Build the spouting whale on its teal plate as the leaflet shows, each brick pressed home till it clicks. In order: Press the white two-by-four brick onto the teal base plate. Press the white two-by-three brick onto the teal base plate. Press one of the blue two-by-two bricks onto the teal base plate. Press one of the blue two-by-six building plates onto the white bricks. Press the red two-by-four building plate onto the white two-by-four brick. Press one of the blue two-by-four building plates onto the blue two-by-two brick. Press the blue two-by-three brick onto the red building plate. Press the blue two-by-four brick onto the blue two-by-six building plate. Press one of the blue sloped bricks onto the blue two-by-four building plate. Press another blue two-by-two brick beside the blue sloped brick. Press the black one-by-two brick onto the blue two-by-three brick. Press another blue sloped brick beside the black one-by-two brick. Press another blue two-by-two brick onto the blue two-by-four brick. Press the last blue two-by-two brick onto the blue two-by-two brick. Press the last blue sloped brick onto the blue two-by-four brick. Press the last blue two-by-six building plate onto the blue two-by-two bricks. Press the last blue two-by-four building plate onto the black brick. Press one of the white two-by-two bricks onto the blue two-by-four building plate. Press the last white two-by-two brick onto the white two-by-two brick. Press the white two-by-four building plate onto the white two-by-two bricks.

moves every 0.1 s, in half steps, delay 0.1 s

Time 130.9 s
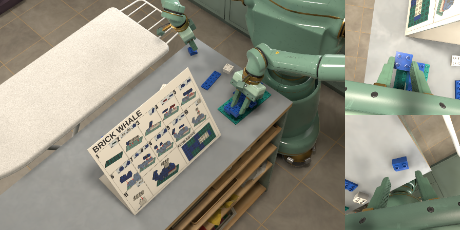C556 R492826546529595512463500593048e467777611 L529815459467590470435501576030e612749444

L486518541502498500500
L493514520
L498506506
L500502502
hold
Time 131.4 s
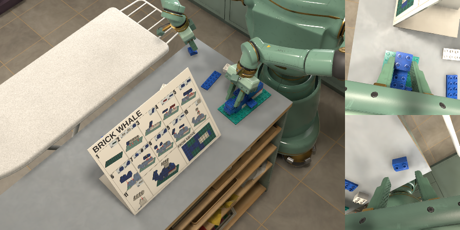C556 R492826546529595512463500593048e467777611 L526818467468590471434501575030e604748448

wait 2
L500500502
L498500504500502500500
hold
L500500502
L500504500
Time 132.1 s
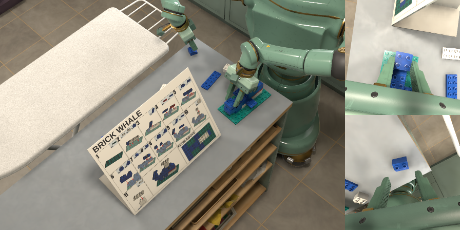C556 R492826546529595512463500593048e467777611 L526818468468590471434501576030e603748448

L500506500
L500508500
L500510500
L502512502500500500500
L502516502
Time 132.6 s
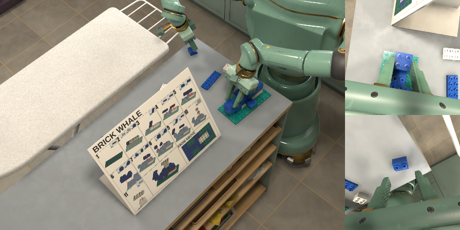C556 R492826546529595511463500593048e467777611 L525819467467590471434501576030e603749448

hold
hold
L502520500
L502522500
L502524500
hold
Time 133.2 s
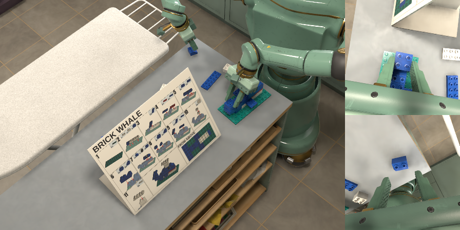C556 R492826547529595511463500593048e467777611 L526820468466589470434500576030e603749448

hold
L500514500504498494500
L500504500506498492500
L500502500
L500500498
